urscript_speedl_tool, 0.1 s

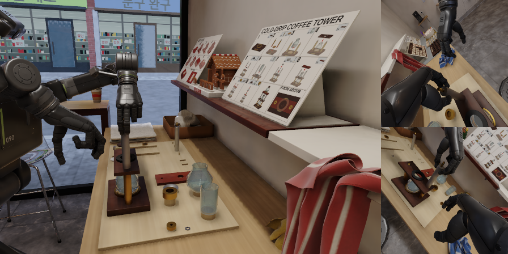R -274 248 592, 0 100 1, 83 0 56, 63, tips 15 8 125, 24 85 126, 6 86 126, -10 40 66, -22 39 59. L -200 225 759, 0 100 0, -23 0 97, 18, tips 15 -29 124, 24 -62 125, 6 -62 125, -10 -41 58, -21 -40 52. Base. Camera 1281, 1 27 96, 100 -2 0

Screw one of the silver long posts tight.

speedl(in_tool([0.000, 0.000, 0.000, 0.00, 0.00, 0.00]), a=5) # right
rq_move(88) # right
set_thumb([0.000, 0.000, 0.000]) # right
set_index([0.000, 0.000, 0.000]) # right
set_middle([0.000, 0.000, 0.000]) # right
set_ring([0.000, 0.000, 0.000]) # right
set_little([0.000, 0.000, 0.000]) # right
speedl(in_tool([0.000, 0.000, 0.000, 0.00, 0.00, 2.04]), a=5) # left
rq_move(247) # left
set_thumb([0.000, 0.000, 0.000]) # left
set_index([0.000, 0.000, 0.000]) # left
set_middle([0.000, 0.000, 0.000]) # left
set_ring([0.000, 0.000, 0.000]) # left
set_little([-0.004, -0.010, -0.009]) # left
set_base([0.000, 0.000, 0.00])
